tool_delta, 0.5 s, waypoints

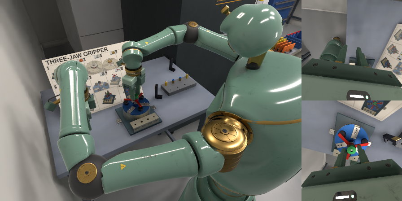R -71 555 661, 0 100 1, 48 -1 88, 34. L -229 516 450, 0 100 -1, -37 1 93, 28. Base. Camera 685, 0 67 75, 100 0 0

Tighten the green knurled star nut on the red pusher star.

R501500500501500374500 L500500500 B500500500
